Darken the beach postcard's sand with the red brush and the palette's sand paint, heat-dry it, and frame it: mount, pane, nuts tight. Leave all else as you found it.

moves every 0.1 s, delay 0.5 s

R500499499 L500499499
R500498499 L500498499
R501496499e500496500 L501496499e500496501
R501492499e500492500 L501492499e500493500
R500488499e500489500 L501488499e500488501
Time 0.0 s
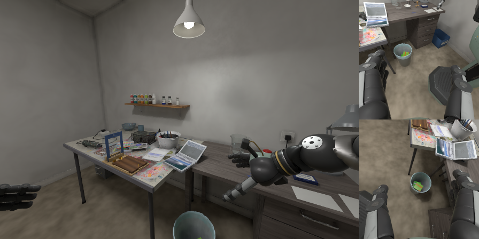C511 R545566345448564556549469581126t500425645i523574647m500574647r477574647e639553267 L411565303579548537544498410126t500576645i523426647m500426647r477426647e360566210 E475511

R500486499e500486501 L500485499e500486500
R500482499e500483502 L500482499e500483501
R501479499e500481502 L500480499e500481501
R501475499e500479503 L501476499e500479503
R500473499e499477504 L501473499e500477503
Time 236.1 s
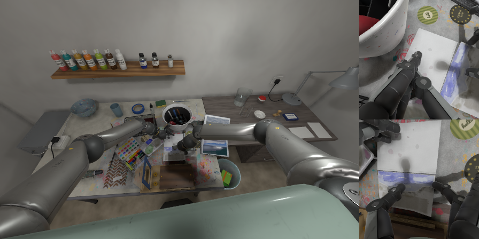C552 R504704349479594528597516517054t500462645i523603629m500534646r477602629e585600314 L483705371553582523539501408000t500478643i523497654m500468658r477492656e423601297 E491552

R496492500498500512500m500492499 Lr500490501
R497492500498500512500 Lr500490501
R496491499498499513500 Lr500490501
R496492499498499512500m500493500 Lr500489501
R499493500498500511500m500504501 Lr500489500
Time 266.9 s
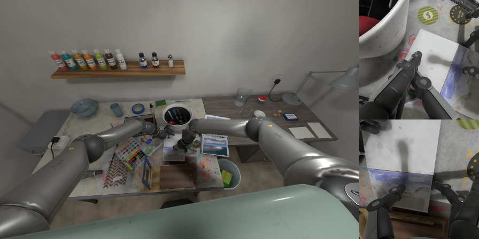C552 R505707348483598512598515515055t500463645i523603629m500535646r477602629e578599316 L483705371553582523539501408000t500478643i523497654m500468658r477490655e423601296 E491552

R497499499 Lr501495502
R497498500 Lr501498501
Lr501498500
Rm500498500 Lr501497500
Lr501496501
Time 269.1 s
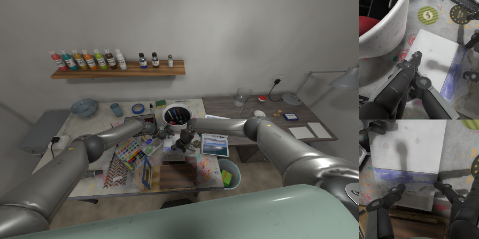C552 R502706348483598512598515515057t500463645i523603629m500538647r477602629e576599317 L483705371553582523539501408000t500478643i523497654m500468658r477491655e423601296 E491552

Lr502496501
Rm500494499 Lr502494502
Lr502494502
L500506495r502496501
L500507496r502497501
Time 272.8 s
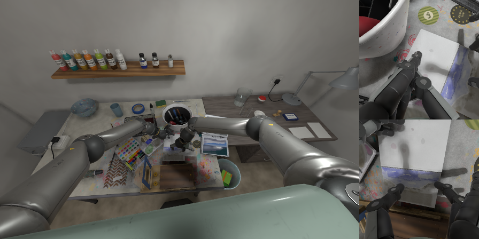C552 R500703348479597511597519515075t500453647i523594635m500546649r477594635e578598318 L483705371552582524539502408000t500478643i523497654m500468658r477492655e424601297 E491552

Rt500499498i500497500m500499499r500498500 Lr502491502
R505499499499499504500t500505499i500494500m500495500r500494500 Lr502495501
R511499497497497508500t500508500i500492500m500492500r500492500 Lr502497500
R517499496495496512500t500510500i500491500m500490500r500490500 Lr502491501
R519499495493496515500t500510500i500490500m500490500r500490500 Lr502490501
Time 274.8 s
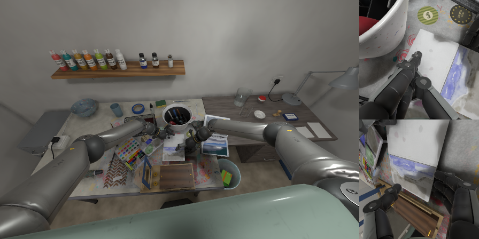C552 R507704346445583493581556518064t500456645i523537647m500538647r477538647e593599311 L483705371553582524539502408000t500478643i523497654m500468658r477492656e423601297 E491552

R498500500m500501500r500501500 Lr502489504
R496500500 Lr502490504
R496501500 Lr502490504
Lr502490504
R499500499 Lr502490504
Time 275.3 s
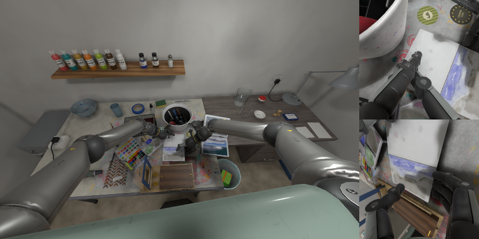C552 R507704345445583493581556518056t500461645i523534647m500535647r477535647e593599311 L483706371553582524539502408000t500478643i523497654m500468658r477487652e424601296 E491552

R499500499 Lr502490504
Lr502490503
Lr502490503
Lr502491503
Lr502491502
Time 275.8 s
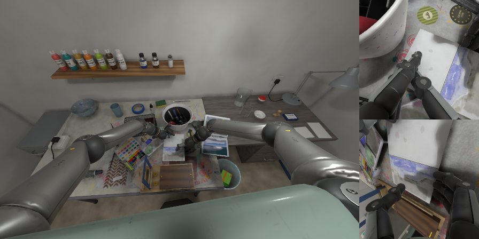C552 R506704346445583493581555518056t500462645i523536646m500536647r477536647e592600311 L483705371553582524539502408000t500478643i523497654m500468658r477488654e424601297 E491552

Lr502491502
R499501501i500501501 Lr502490502
Lr502490502
Lr502490502
R500500500 Lr502489502
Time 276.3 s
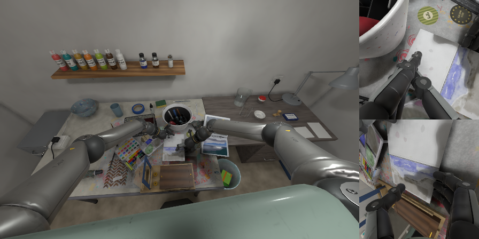C551 R506704346445583493581555518057t500462645i523536646m500536647r477536647e592600311 L483705371553582524539502408000t500478643i523497654m500468658r477490655e423601297 E491552

Rm500499500 Lr502489502
R501500500i500502500 Lr502487502
R503501500 Lr502488502
R503501500 Lr502488502
R503502500i500503500 Lr502488502
R502502500 Lr502488502
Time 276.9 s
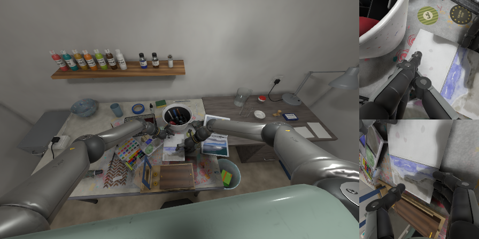C551 R506704346445583493581555518057t500462645i523535647m500537647r477536647e592600311 L483705371552582524539502408000t500478643i523497654m500468658r477491656e423601297 E491552

R500503500 Lr502488502
R498502500i500505501 Lr502488502
R497502500i500506501 Lr502489502
R496502500 Lr502489502
Ri500507501 Lr502489501
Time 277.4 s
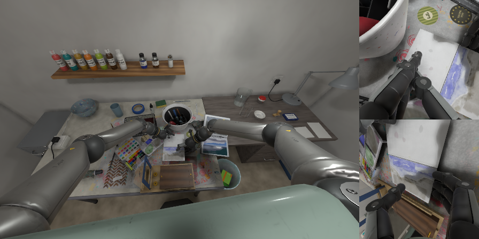C551 R507704346445583493581556518056t500462645i523534646m500536647r477536647e593600311 L483705371553582524539502408000t500478643i523497654m500468658r477491656e423601297 E491552

Lr502489501
Ri500507502 Lr502490501
Ri500508502 Lr502490501
Lr502488501
Ri500509502 Lr502488501
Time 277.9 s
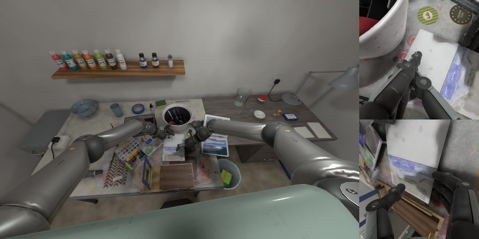C551 R506705346445583493582555518056t500462645i523534646m500536647r477536647e592600312 L483705371553582524539502408000t500478643i523497654m500468658r477490656e423601297 E491552

R500501500 Lr502488501
R503500500i500509502 Lr502488501
R505500500i500509502 Lr502487501
R506500500i500510501 Lr502487501
Ri500507501 Lr502487500
R501501500i500497499 Lr502487500
R500502500i500494499 Lr502485500
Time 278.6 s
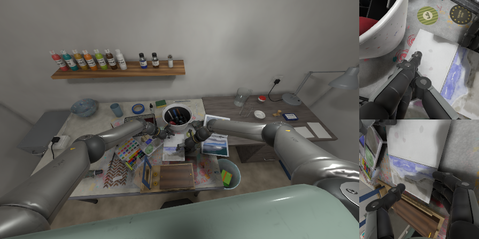C551 R507704346445583493581555518056t500462645i523535647m500536647r477536647e593599311 L483705371553582524539502408000t500478643i523497654m500468658r477491656e424601297 E491552

R499502500i500494499 Lr502484500
Lr502482500
R498500500 Lr502480500
R498500500 Lr502480500
R497500500 Lr502480500
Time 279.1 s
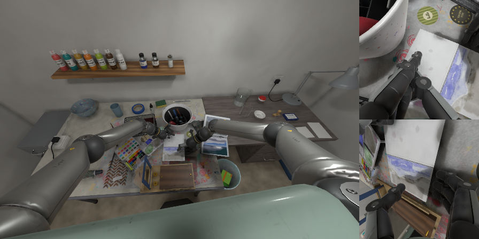C552 R508705346445583493581555518056t500462645i523539647m500536647r477536647e593599311 L483705371553582524539502408000t500478643i523497654m500468658r477491656e423601297 E491552

R497500500 Lr502482500
R497500500 Lr502481500
R497500501 Lr502482500
Lr502481500
R498500500 Lr502482500
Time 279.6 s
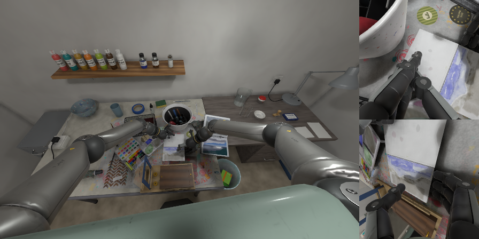C551 R508705346445583493581555518056t500462645i523536647m500536647r477536647e593600311 L483705371553582524539502408000t500478643i523497654m500468658r477490656e423601297 E491552

Lr502481500
Ri500498500 Lr502482500
Lr502481500
Ri500498499 Lr502482500
R499500500i500497499 Lr502481500
R498499500 Lr502482500
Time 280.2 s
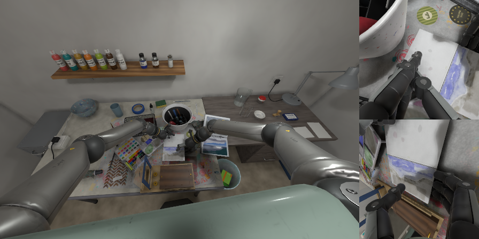C551 R507705346445583493581555518056t500462645i523537646m500536647r477536647e592600311 L483705371553582524539502408000t500478643i523497654m500468658r477490656e423601297 E491552

R498497500i500497500 Lr502481500
R498496500 Lr502482500
R498496500501499501500i500496500 Lr502481500
R498496500502498501500i500495500 Lr502482500
R499496500i500495500 Lr502481500
R499497500502499500500i500494500 Lr502482500
Lr502481500
Lr502482500
Lr502481500
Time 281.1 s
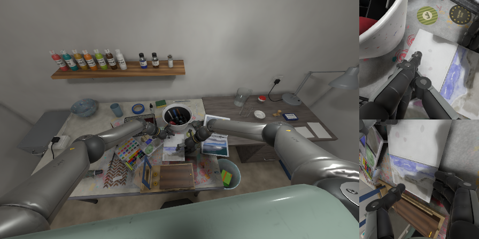C551 R506703346445583493581556519056t500462645i523538647m500536647r477536647e593599311 L483705371553582524539502408000t500478643i523497654m500468658r477490656e423601297 E491552

Ri500495499 Lr502482500
Lr502481500
R499500499503498501500 Lr502482500
R499499498505497502500 Lr502481500
R499499497507496503500 Lr502482500
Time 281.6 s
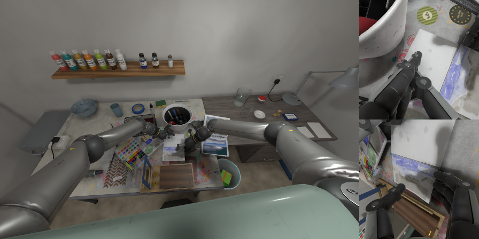C551 R506702346445583494581555521056t500462645i523537647m500536647r477536647e594599311 L483705371553582524539502408000t500478643i523497654m500468658r477490656e423601297 E491552

R499499496509495504500 Lr502481500
R499499496511495504500i500494500 Lr502482500
R499498496512495505500 Lr502481500
R498499497510496504500 Lr502482500
R498499498507497503500 Lr502481500
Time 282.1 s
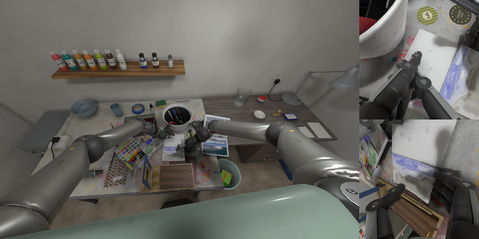C551 R506702345444583497580555525056t500462645i523537646m500536647r477536647e596599310 L483705371553582524539502408000t500478643i523497654m500468658r477490656e423601297 E491552

R497499499504498503500 Lr502482500
Lr502481500
R497501501501499501500i500493499 Lr502482500
Lr502481500
Lr502482500
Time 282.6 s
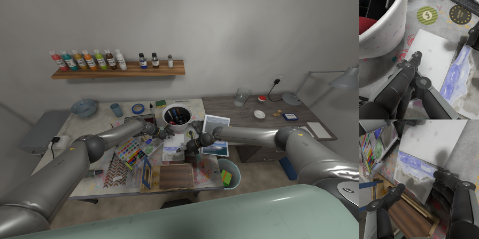C551 R507701344439579508574553541056t500462645i523537647m500536647r477536647e603599305 L483705371552582524539502408000t500478643i523497654m500468658r477489656e423601297 E491552

Lr502481500
R495500500502501501500i500495500 Lr502482500
R494500500504503502500 Lr502481500
R493501500506505502500 Lr502482500
R492501500507507502500 Lr502481500
